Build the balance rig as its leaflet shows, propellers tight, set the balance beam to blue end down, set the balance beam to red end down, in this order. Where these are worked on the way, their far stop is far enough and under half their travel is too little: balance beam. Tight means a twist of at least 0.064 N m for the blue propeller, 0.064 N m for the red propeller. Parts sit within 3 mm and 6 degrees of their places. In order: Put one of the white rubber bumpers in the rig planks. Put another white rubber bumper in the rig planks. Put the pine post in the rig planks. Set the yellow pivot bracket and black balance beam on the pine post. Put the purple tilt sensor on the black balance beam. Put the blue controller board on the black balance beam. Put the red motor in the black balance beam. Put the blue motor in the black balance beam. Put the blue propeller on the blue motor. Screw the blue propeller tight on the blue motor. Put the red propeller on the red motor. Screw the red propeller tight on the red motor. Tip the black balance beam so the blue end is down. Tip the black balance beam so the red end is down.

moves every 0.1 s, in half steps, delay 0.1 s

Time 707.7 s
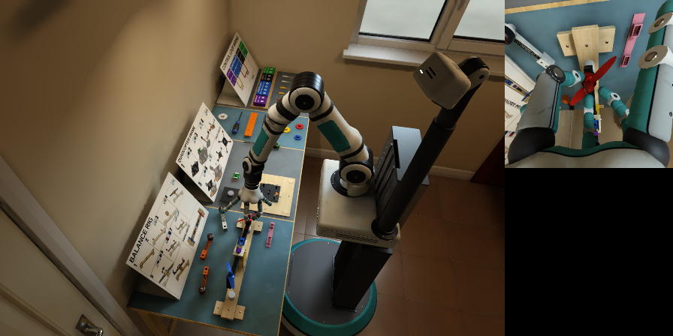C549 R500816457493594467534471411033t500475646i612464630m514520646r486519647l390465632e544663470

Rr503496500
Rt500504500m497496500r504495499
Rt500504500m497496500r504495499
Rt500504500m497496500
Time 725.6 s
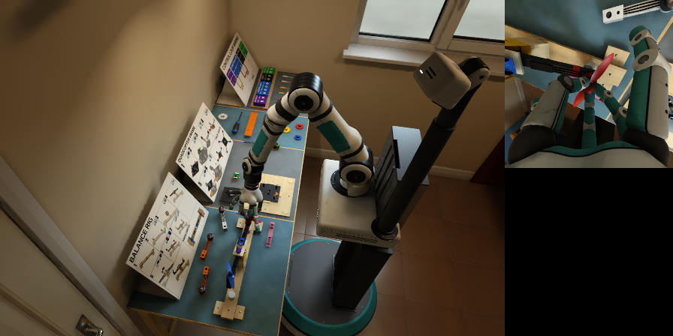C549 R500816456494594467578525558007t500488646i589471645m509509647r496508646l405469643e543664470

R502500504500514496500t503522485m479489486r499483492
R502500504501512497500t503522485
R504500503499508498500t503522485r498482492
Rt503522485
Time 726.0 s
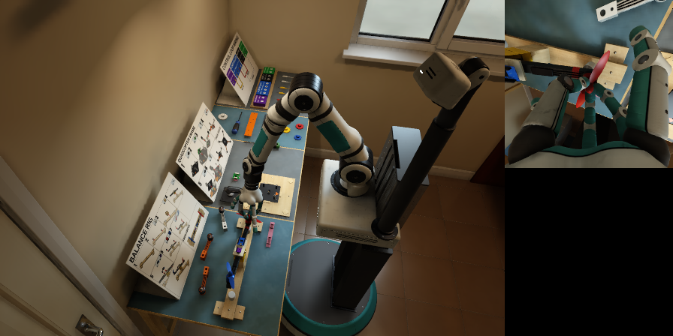C549 R500816456493594467584523550007t500488646i589471645m510508647r497509646l405469643e543664470

Rt503522485r497482492
Rt504522485
Rt504522484r497481491
Rt504522484m478490486
Rt504522484
Rt503517489m486489490r501487494l496499497
R504498503t501506497m495497497r500495498l499500499
Rt500499500m501500500r501500500l499500500
Rm501501500r500501500
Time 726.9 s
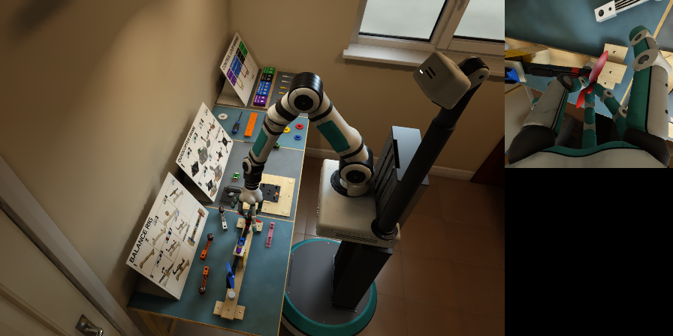C549 R500816457493594467584523548008t500487647i589471645m509508647r496509646l407470644e543664470

Rm500501500
R503498501t500500499m500501500r499502500
Rt500498499i504499498m501503499r496504500l496499498
Rt500494499i511496494m503507499r492508500l492497494
Rt500489500i516495491m504509500r488512501l488496491
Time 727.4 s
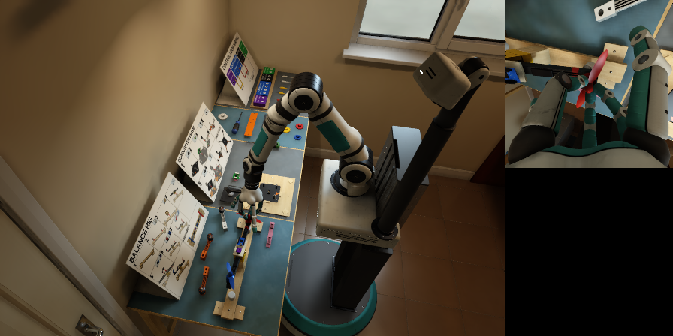C549 R500816457493594467585523548012t500485647i589471645m511510647r496510646l404469643e544664470

Rt500489500i515495490m505510500r485515500l492497494
Rt500489500i512496491m506510500r483516500l487496489
Rt500490500i509497493m506510500r483517500l491497492
Rt500489501i506498495m507510501r485516500
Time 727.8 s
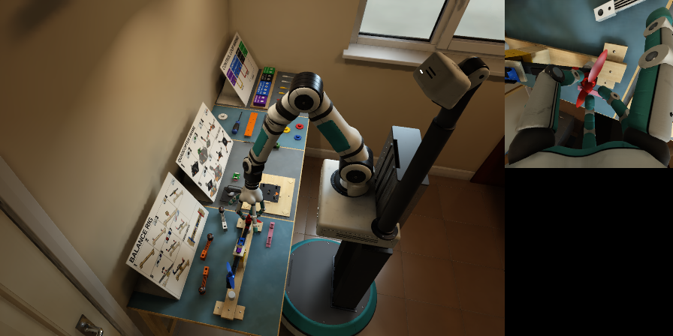C549 R500816457493594467585523548039t500472646i606465635m515520646r484524645l395466636e544663470

Rt500489500m507510500r494508501l494498495
Rt500489500i502500498m507510500r499504501
Rt500489500m507510500r500502502
Rt500492500i501500499m505508500r500503501
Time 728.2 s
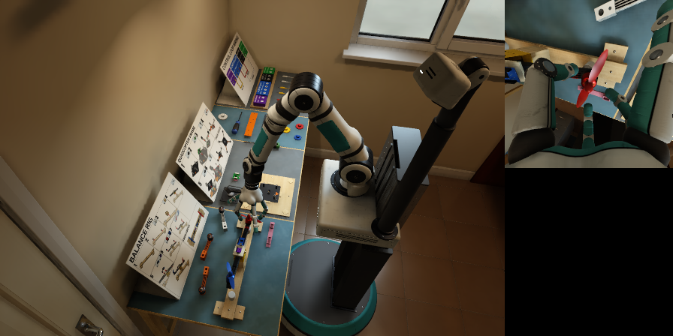C549 R500816457493594467585523548069t500459647i612464630m523532646r471537645l389464631e544664470

Rr499502501
hold
Rm501501500
hold
hold
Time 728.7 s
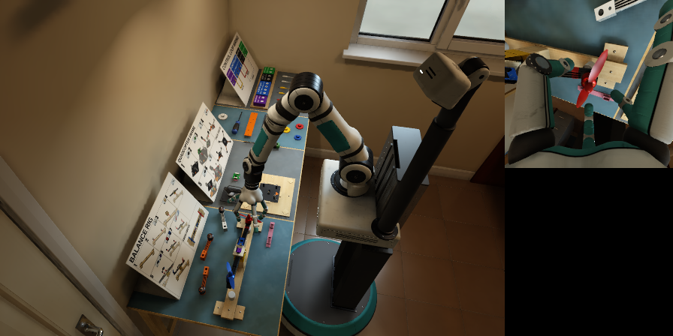C549 R500816457493594467585523548082t500451647i613464629m529539646r471540647l387463629e544664470

R501496502
R502494504500498500500
R502494504501494502500
R502494504500488504500
R504490503501484506500
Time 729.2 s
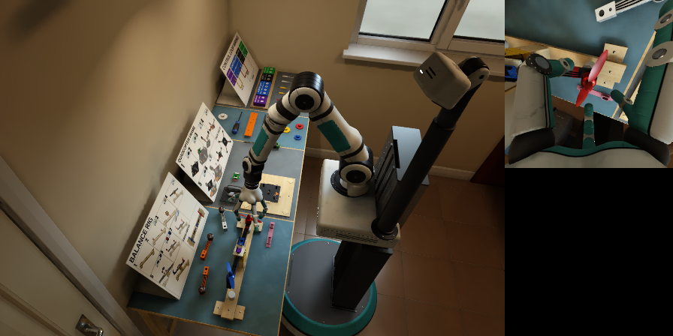C549 R500815457494594467583524551082t500451647i613464629m529539646r471540647l387463629e544663470

R505488504501482506500
R505486504501482506500
R503482505501486506500
R501478502500488504500
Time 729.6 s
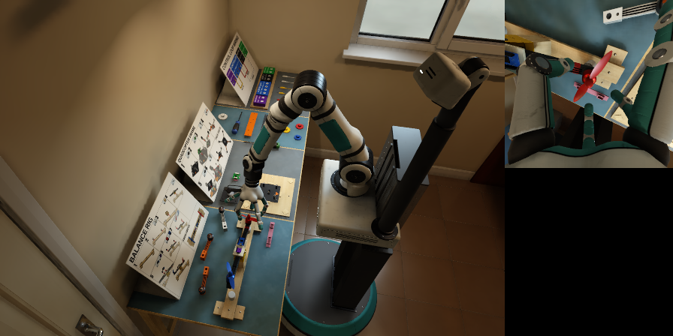C549 R500813458494594467574527562082t500451647i613464629m529539646r471540647l387463629e546662470

R494470488500486504500
R485462470501482506500
R477460455502480508500
R473462447502478508500
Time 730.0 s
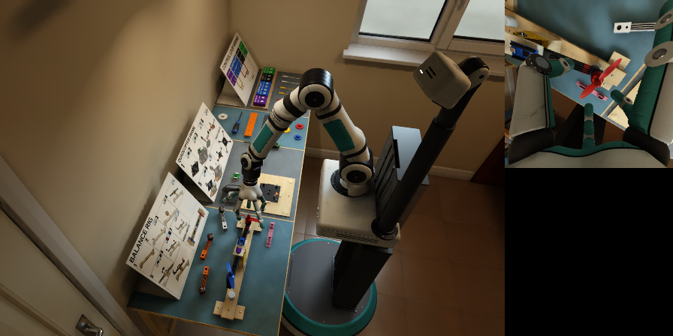C549 R498806453493594467565529570082t500451647i613464629m529539646r471540647l387463629e550659467

R468468438501480506500
R468474433501482506500
R469474430501484506500
R472470431498484505500
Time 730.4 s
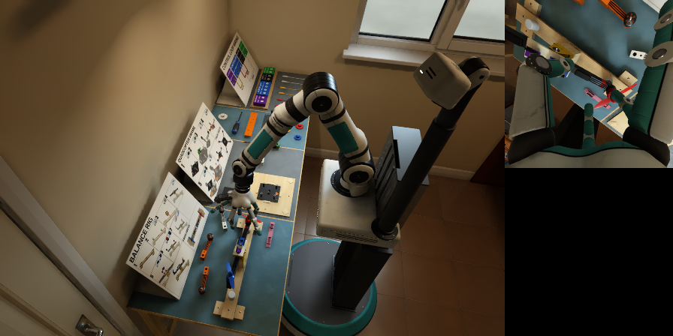C549 R490800439494594467552531580082t500451647i613464629m529539646r471540647l387463629e552657460

R474470432498486505500
R475474434500490504500
R478476430499494503500
R482474426
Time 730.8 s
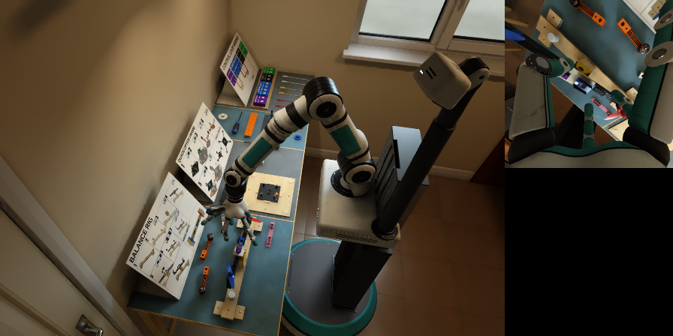C549 R484794423494594467543532584082t500451647i613464629m529539646r471540647l387463629e553657454

R487472426
R489474425
R490482424
R491492426
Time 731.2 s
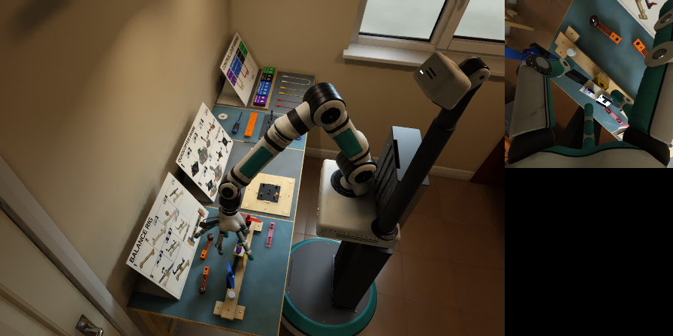C549 R480789406494594467543532584082t500451647i613464629m529539646r471540647l387463629e554657448

R491510439
R492522457
R496526475
R500522487
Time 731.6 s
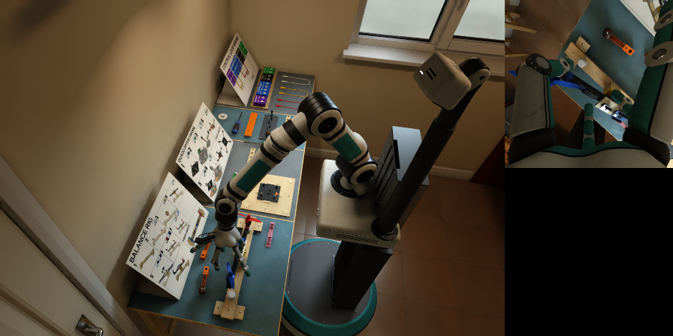C549 R478792394494594467543532584082t500451647i613464629m529539646r471540647l387463629e550660441

R504512494
hold
hold
hold
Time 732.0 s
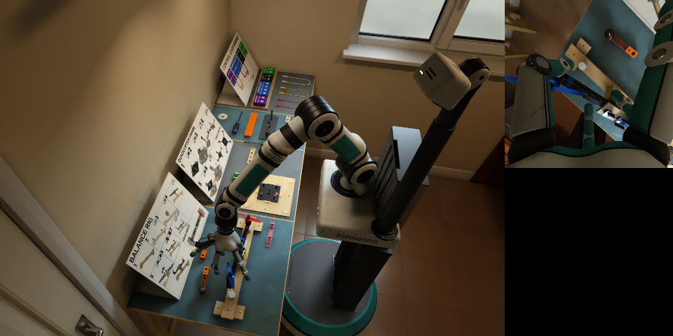C549 R478795392494594466543533584082t500451647i613464629m529539646r471540647l387463629e548662440

R499504498
R497510495
R497510495
R497510495501500502500
R498512496504500500500
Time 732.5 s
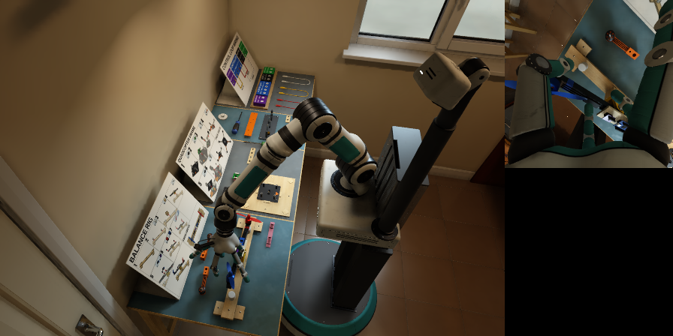C549 R477797391494594466543533584082t500451647i613464629m529539646r471540647l387463629e546663439

R500512496506500499500
R502512495508500498500
R502512495511500499500
R501510493513500498500
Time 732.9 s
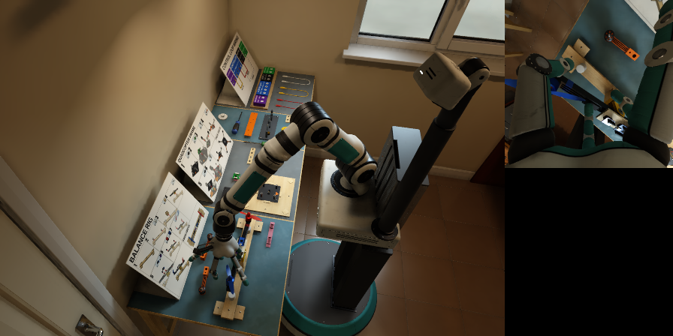C549 R477800390495595471543529586082t500451647i613464629m529539646r471540647l387463629e545666436

R501508493514500497500
R502510495516500496500
R500514496517500498500
R500514496517500498500
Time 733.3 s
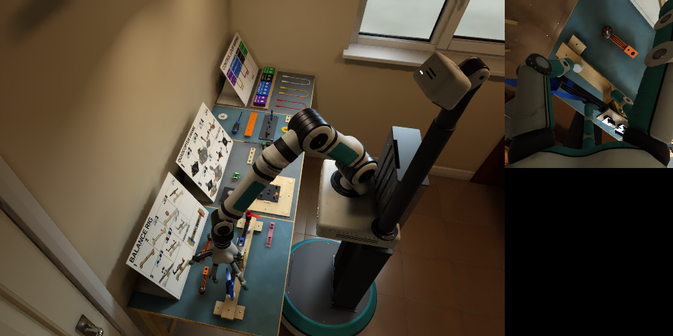C549 R477803388497598481544518588082t500451647i613464629m529539646r471540647l387463629e543668432

R500514496519500497500
R500516496519500497500
R502518495519500497500
R502518495519500497500
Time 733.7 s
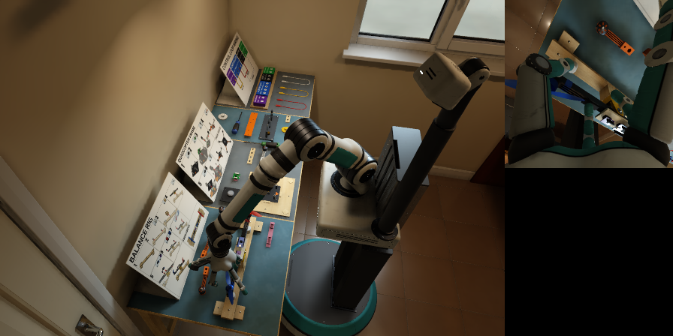C549 R476806387499600495544504590082t500451647i613464629m529539646r471540647l387463629e541673427

R502518495519500497500
R502518495519500497500
R501518497519500497500
R501516497518500495500
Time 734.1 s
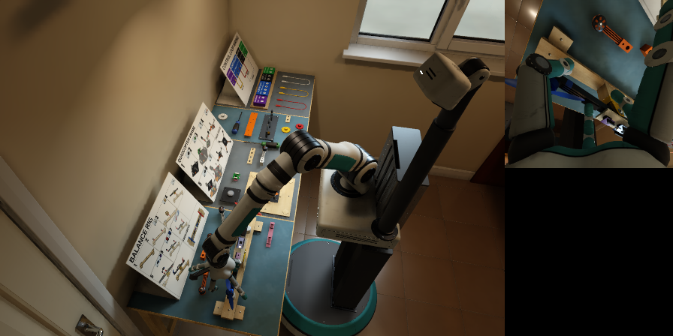C549 R476811386502599510544490589082t500451647i613464629m529539646r471540647l387463629e538679421

R503514496516500496500
R504514498515500499500
R504514498515500499500
R502512499513500498500
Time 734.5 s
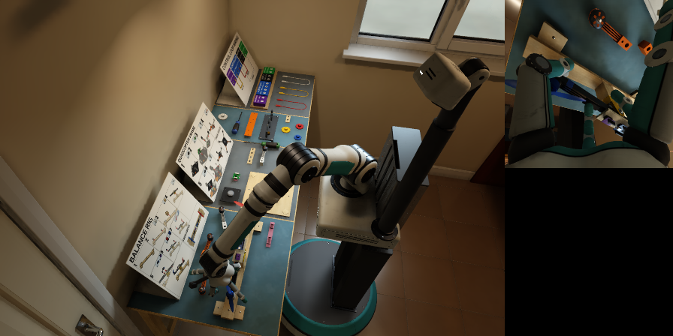C549 R476815386505597523543477587082t500451647i613464629m529539646r471540647l387463629e536686416

R502512499511500499500
R503510501510498497500
R503508501508500498500
R502508504504500500500
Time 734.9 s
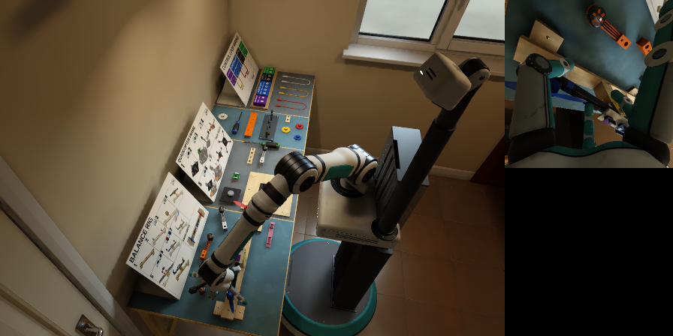C549 R476817385507595532542469585082t500451647i613464629m529539646r471540646l387463629e534691412

R503508505
hold
Rr500499501
hold
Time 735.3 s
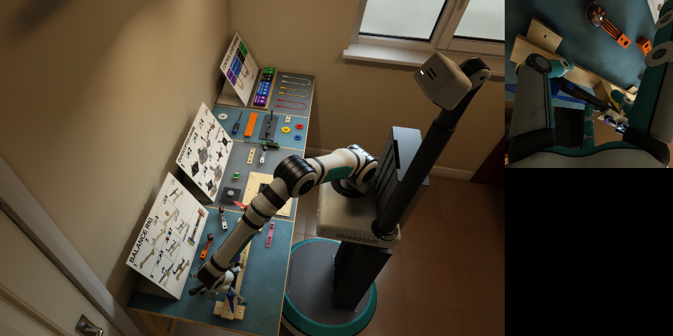C549 R476818385508594534542466584082t500451647i613464629m529539646r471540646l387463629e534693411

hold
R504498503
R503490501
R503482496r499499501
R503472492
R503468492r500500499
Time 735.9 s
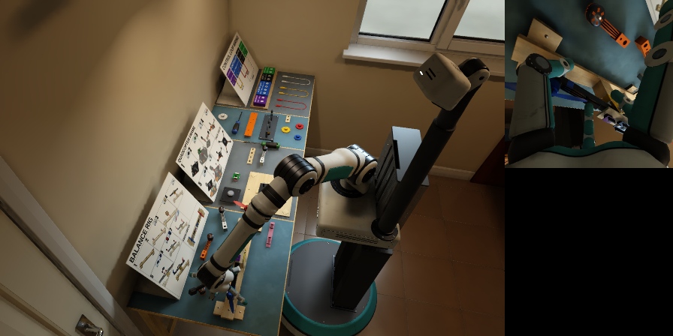C549 R476816385507594534542466584082t500451647i613464629m529539646r471539647l387463629e534692412

R503466496r500500499
R504460503
R505452511
R507452528
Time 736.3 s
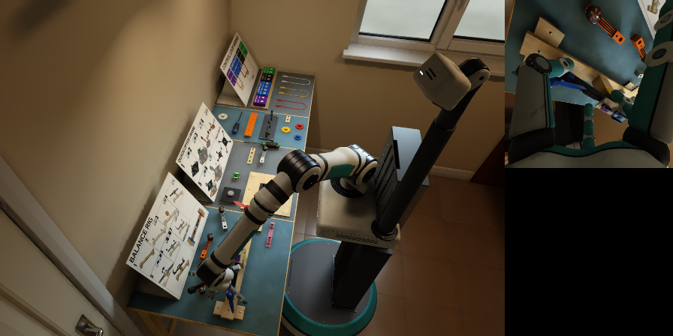C549 R476809384507594534542467584082t500451647i613464629m529539646r471539646l387463629e537688413

R508458543
R511468557
R516474566
R517474568
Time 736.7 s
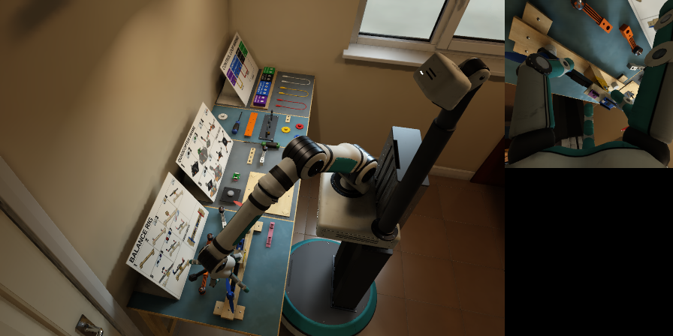C549 R478800392507594533543467584082t500451647i613464629m529539646r471539646l387463629e540679419

R514472567
R516472566
R517476565
R517490568
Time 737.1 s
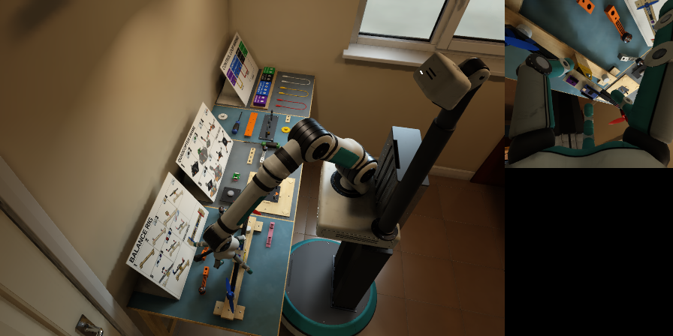C549 R481795407507594533542467584082t500451647i613464629m529539646r471539646l387463629e544670427

R515504564
R510516551
R507524537
R506526524
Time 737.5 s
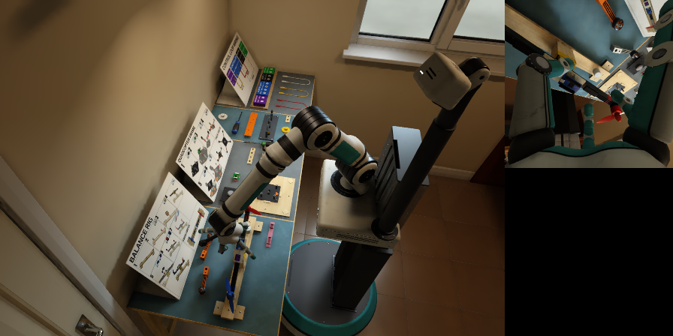C549 R483795420507594533543467584082t500451647i613464629m529539646r471539646l387463629e545666433

R503520514
R504510507
hold
hold
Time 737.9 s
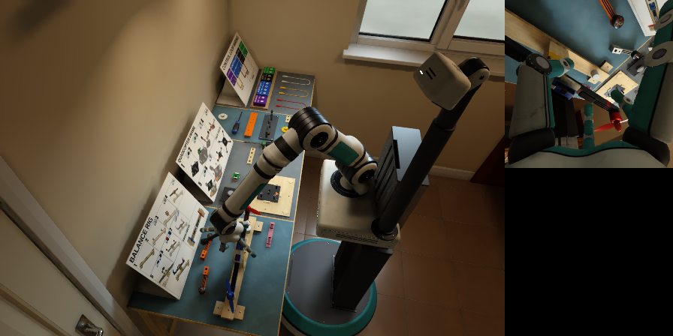C549 R484800424507594534542467584082t500451647i613464629m529539646r471539646l387463629e544667434

hold
R502504504
R501510506
R502512508
R502512508
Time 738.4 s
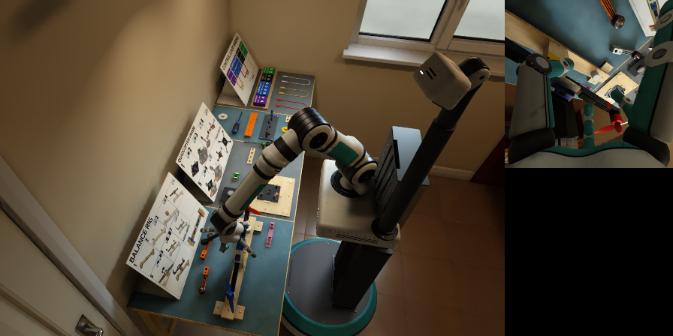C549 R484801424507594534542467584082t500451647i613464629m529539646r471539646l387463629e543668433

R502508508496500502500
R502506508492500502500
R504502507490500503500
R503502505488500504500
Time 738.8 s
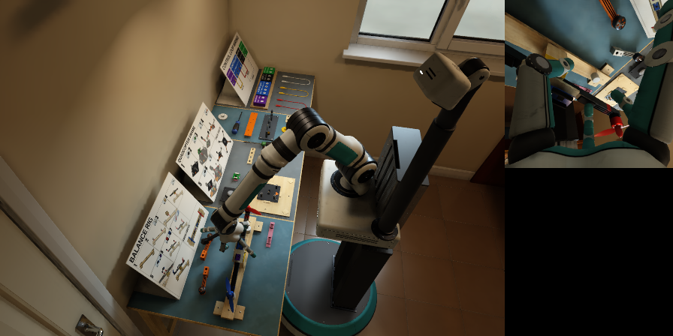C549 R484804426506595531543469585082t500451647i613464629m529539646r471539646l387463629e542668434

R504502507487500502500
R506504508485500501500
R505504509484500504500
R505504509484500504500
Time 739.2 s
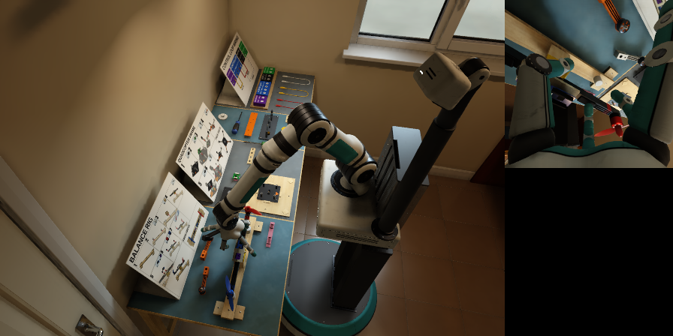C549 R484805426505597522543478588082t500451647i613464629m529539646r471539646l387463629e543666438

R504504507482500505500
R505506509482500505500
R502506508481500503500
R502506508479500504500
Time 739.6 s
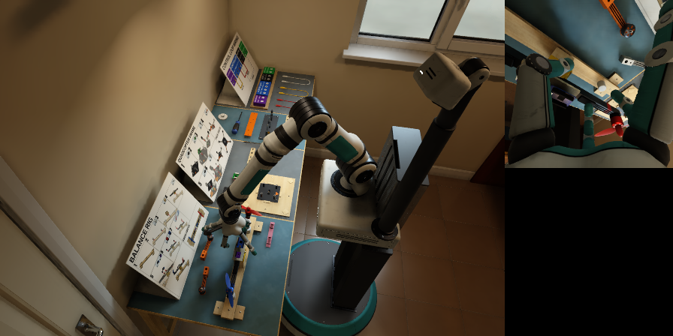C549 R485806428502600509544491590082t500451647i613464629m529539646r471539646l387463629e544664442

R504508507479500504500
R505508509479500504500
R502508508480500506500
R502508508482500505500
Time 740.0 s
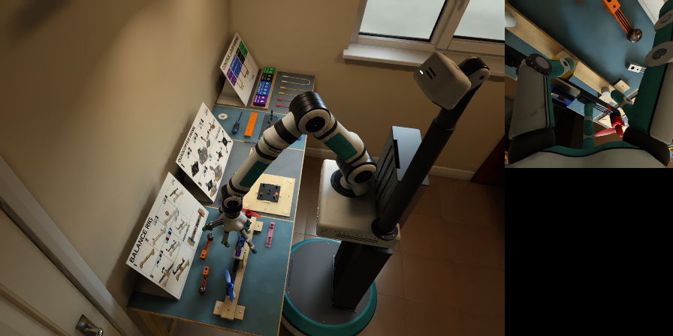C549 R485808428499600494544506590082t500451647i613464629m529539646r471539646l387463629e544664447

R504506507481500503500
R504506507481500503500
R503506505484500504500
R503506505486500503500
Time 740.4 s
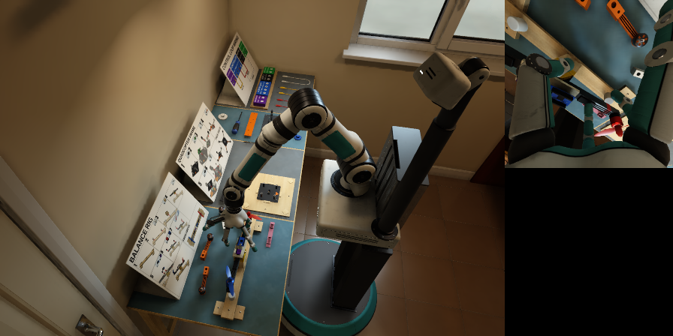C549 R485810429497598480543520588082t500451647i613464629m529539646r471539646l387463629e543664451

R505506504487500502500
R504506503488500504500
R504506503488500504500
R502504504492500502500
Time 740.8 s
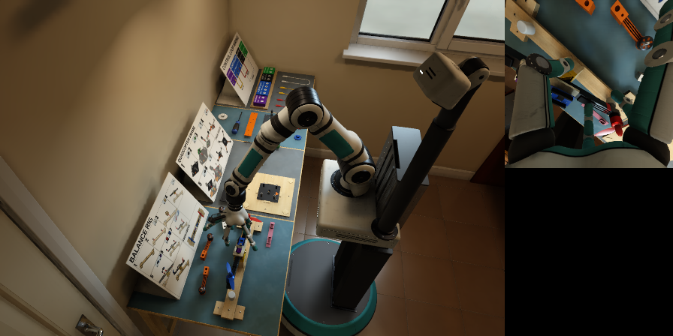C549 R485812430494595471543529586082t500451647i613464629m529539646r471539646l387463629e541665454

R501504502496500500500
R502504499r501502501
Rr501502502
Rr501503502
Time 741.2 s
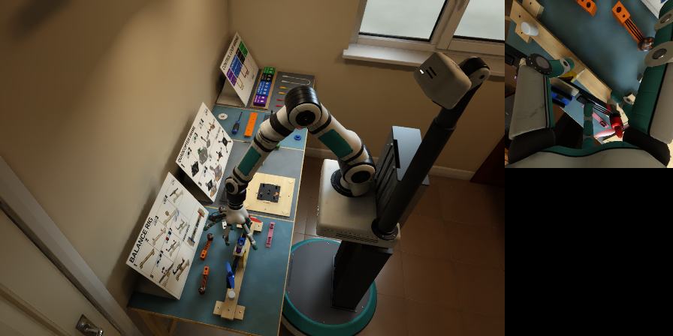C549 R485812430495594467543532585081t500451647i613464629m529539646r471538645l387463629e540666455

hold
Rr500504502
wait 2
R501496502t500496500m502503500r498508502
R503490505t500493500m504506500r495512502
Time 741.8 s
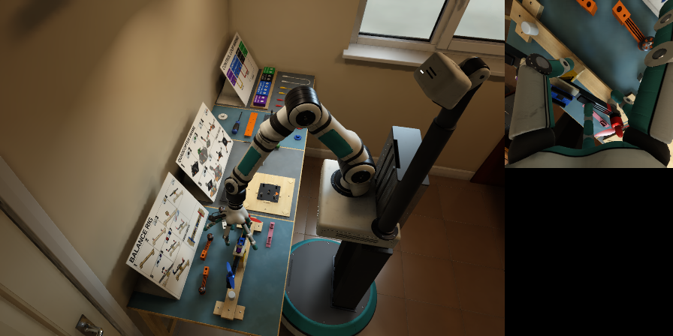C549 R485812430495594467543532585081t500451647i613464629m529539646r471538646l387463629e540666455

R505478509t500490500m506508500r492514501
R505466513t500489500m507509500r492509499
R505454518t500489500m507510500r494506499
R506448521t500489500m507510500r494505499
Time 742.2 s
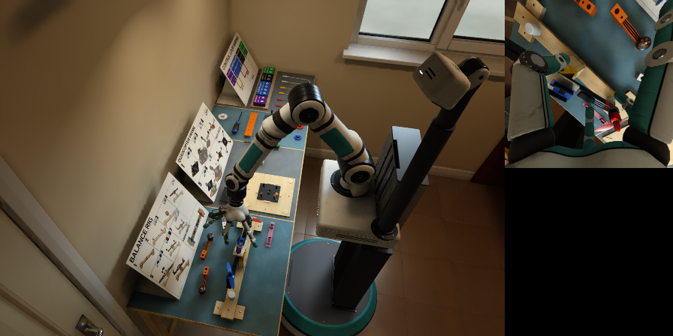C549 R485808431494594467543532584104t500441647i613464629m534547646r465552648l387463629e543663456

R506452521t500489500m507510500r494507499
R507458519t500489500m507510500r493508500
R506454521t500488500m507510500r493509500
R507444532t500489500m507509500r493509500
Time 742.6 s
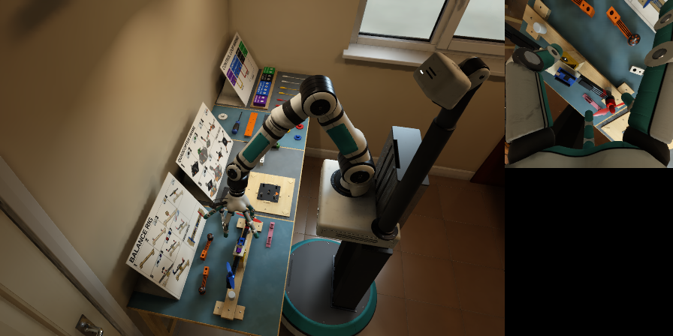C549 R486798436494594467543533584129t500427647i613464629m543558647r457559647l387463629e551657458

R515440546t500489500m507509500r493509500
R523438558t500492500m506508500r494508500
R525442566506500499500t500494500
R527450571513500498500
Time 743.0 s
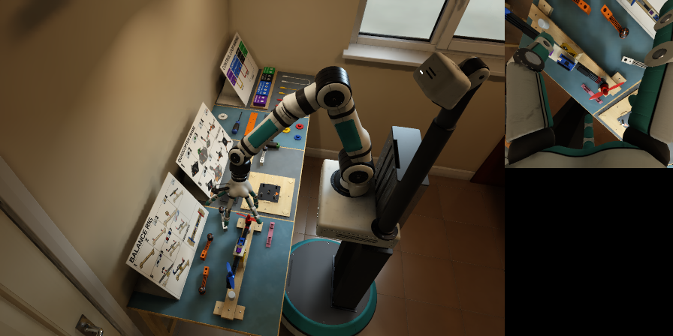C549 R489785445494594467543533584158t500413647i613464629m551570647r448570647l387463629e563652461

R529466575514500497500
R531478578513500495500
R532482585513500495500
R531484587514500497500
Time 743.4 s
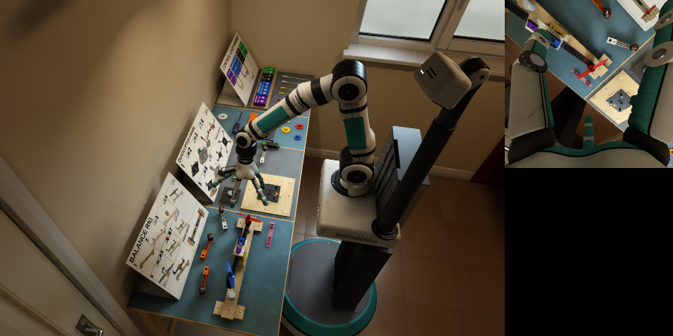C549 R495777462495597475543524587158t500410647i613464629m553573647r447573647l387463629e573648464

R530490586513500498500
R531494583512500496500
R531496583513500495500
R531498583514500497500
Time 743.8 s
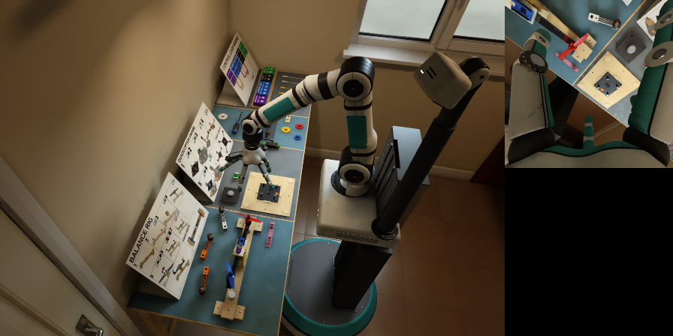C549 R502775480497599484544516589158t500410647i613464629m553573647r447572647l387463629e577647466

R535502581514500497500
R536504580514500497500
R530504572513498498500
R524504560510500497500
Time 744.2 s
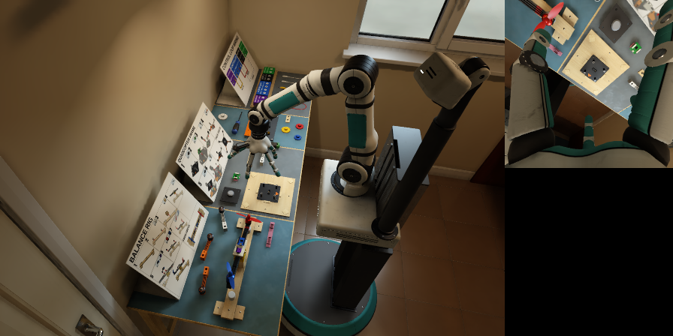C549 R509775499499600493544506590158t500410647i613464629m553573647r447572647l387463629e580647468

R516504545508500498500
R511502530506500499500
R505500515
hold
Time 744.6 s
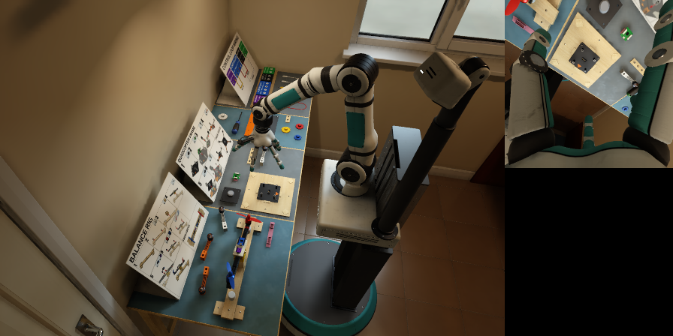C549 R513776509500600499544501590158t500410647i613464629m553573647r447572647l387463629e579647470

R503498501
hold
hold
hold
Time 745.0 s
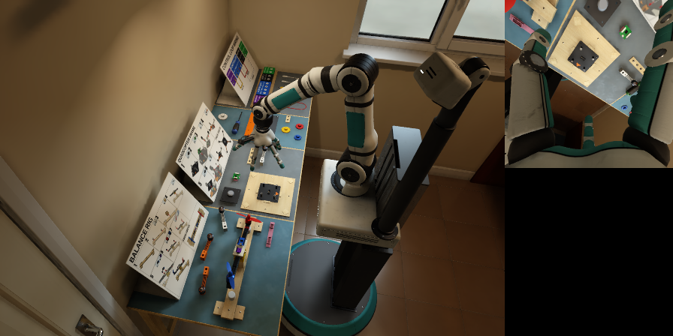C549 R513776510500600499544500590158t500410647i613464629m553573647r447572647l387463629e579647470

hold
hold
hold
hold
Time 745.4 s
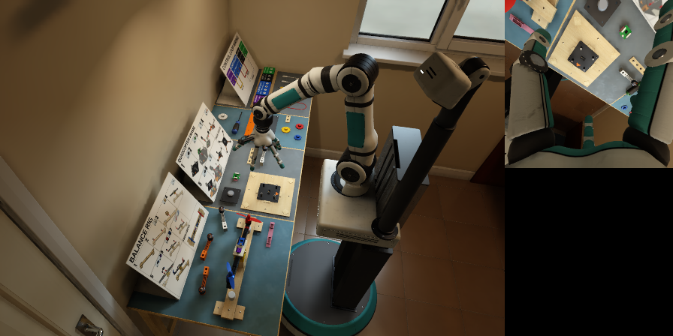C549 R513776510500600500544500590158t500410647i613464629m553573647r447572647l387463629e579647470

hold
hold
hold
hold
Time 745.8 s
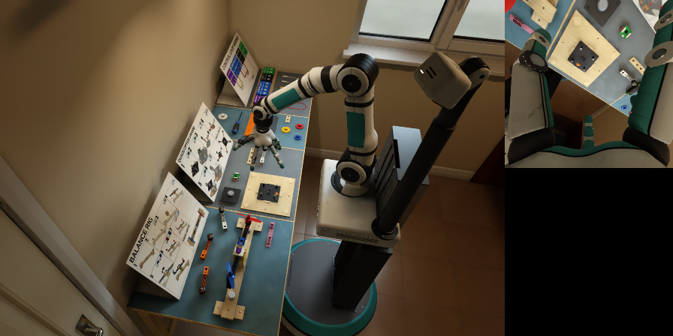C549 R513776510500600500544500590158t500410647i613464629m553573647r447572647l387463629e579647470

done
